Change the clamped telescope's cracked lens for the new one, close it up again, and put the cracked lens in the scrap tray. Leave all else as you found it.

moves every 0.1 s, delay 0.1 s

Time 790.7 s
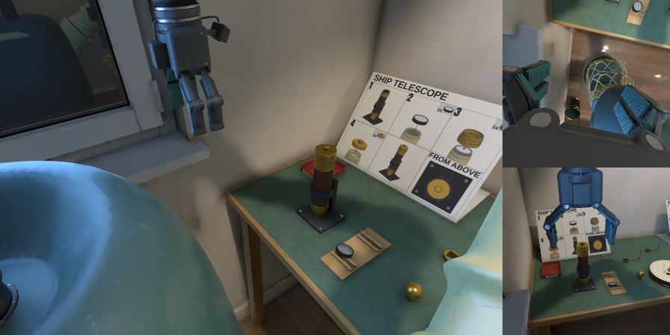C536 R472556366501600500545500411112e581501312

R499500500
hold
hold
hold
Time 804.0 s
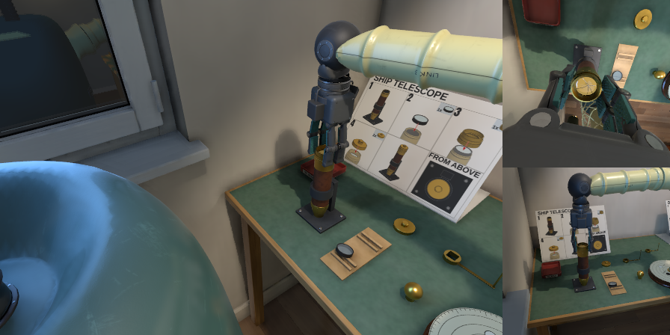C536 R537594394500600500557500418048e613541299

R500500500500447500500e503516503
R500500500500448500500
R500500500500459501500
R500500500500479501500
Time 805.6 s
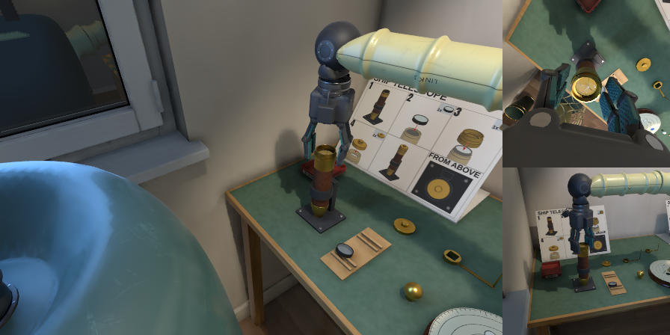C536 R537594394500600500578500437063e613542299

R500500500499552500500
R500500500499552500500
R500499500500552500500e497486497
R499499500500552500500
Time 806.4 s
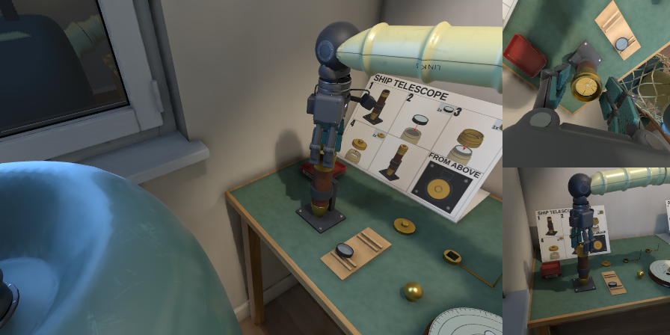C536 R537594394500600500438500421063e610529297

R500500500499552500500
R500499500500553499500e494482497
R500499499500552499500
R500500500500552500500
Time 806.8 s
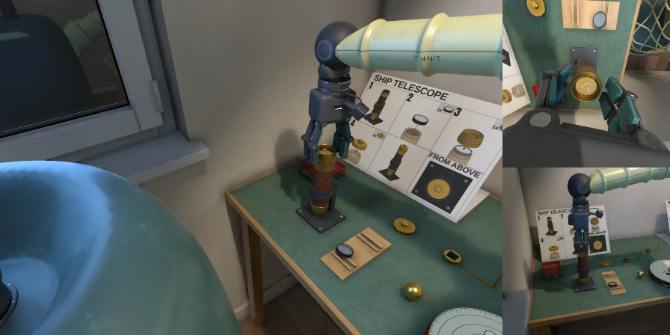C536 R537594394500600500402500478063e608524296

R500500500500552500500
R499499500500553500500
R499499500499552500500
R500499500499552500500e489481498
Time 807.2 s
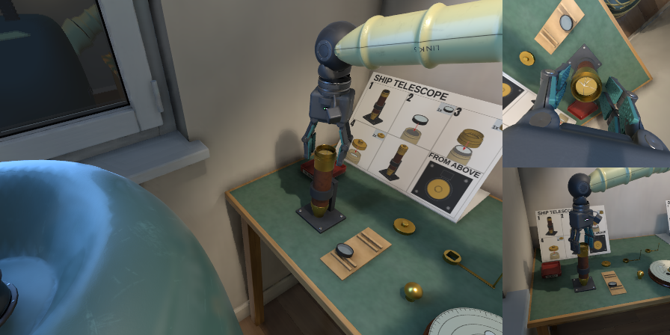C536 R537594394500600500421500562063e602512295

R500500500500552500500
R500500500500552500500
R499499500499552500500
R499499500499544499500
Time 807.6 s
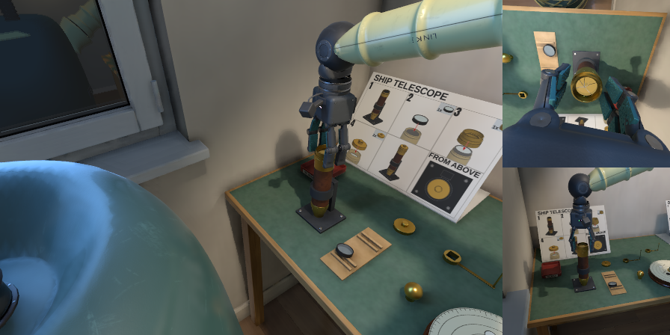C536 R538594394500600500478500598063e598505294

R500499500500530499500
R500499500500516500500
hold
R500500500500501500500
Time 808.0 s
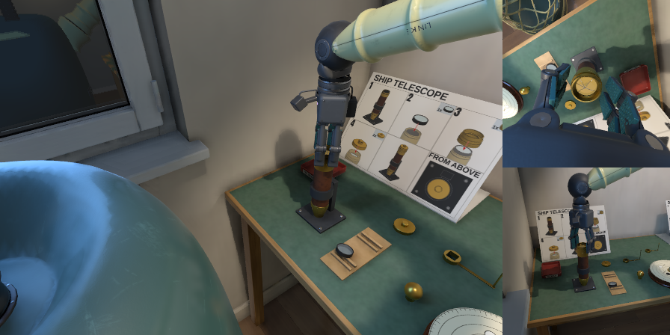C536 R538594394500600500517500599063e593498293

R500500500500500500460
R500499500500500500460
R500500500500500500460
R499500500500500500490
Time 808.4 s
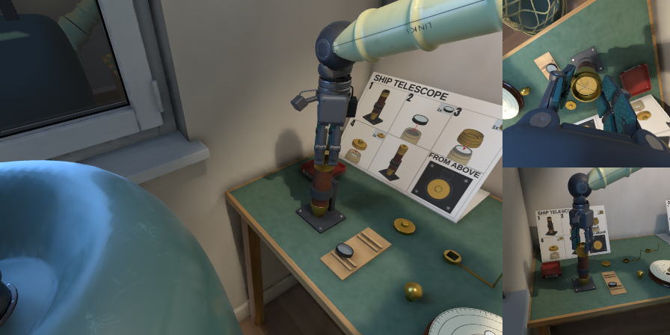C536 R538594394500600500517500598048e593498293

R499500500500497500490
R499500500500480500490e509513501
R499500500500459500500
R499500500501448500500
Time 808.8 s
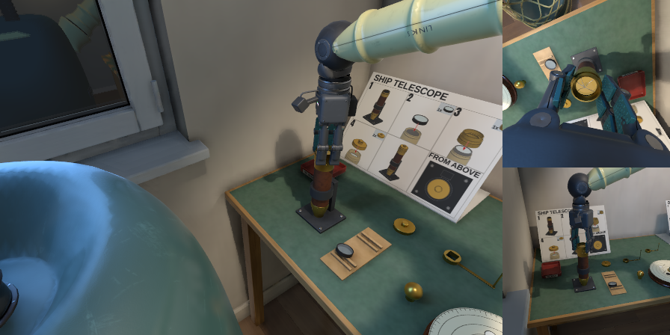C536 R538594394500600500488500599048e596503294

R499500500501446501500
R499500500501446501500
R499500500501446501500
R499500499501446501500e515526502
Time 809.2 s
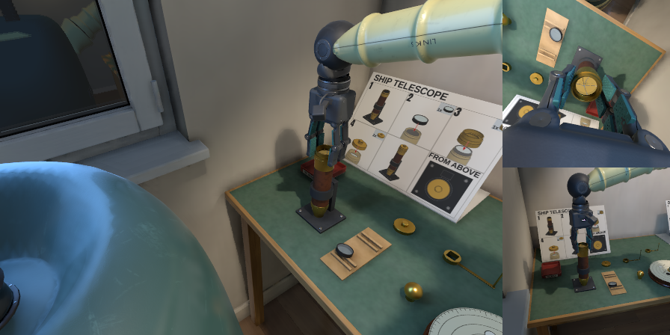C536 R538594394501600500420501560048e602512295

R499500499501446501500
R500499499501447502500
R500499499500447502500
R500499499500446502500
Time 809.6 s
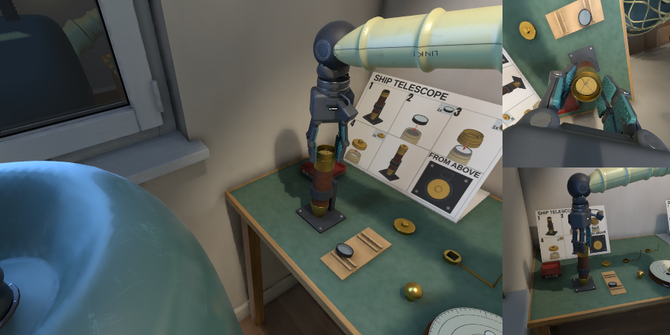C536 R537594394501600500401501484048e606521296

R500499499500446502500e510523502
R500499499500446502500
R500499499500447502500
R500499499500447501500e507521503
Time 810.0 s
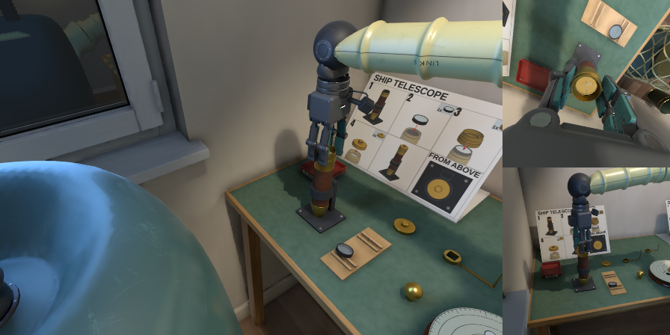C536 R537594394501600501442501418048e610529297

R500499499500447501500
R500499499499447501500
R500499499500447500500
R500499499500446500500e504517503
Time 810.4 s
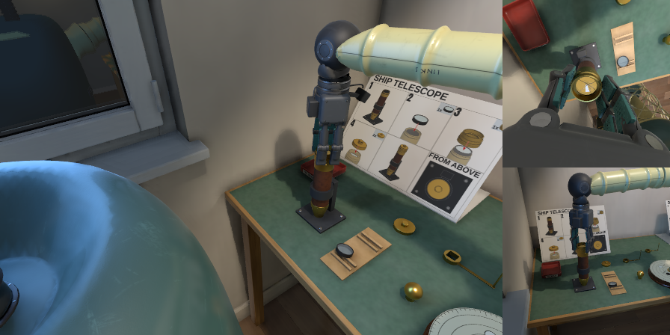C536 R537594394500600501518501402048e612537298

R500499500500446500500
R500499500500447500500
R500499500500447500500e503515503
R500499500500447500500
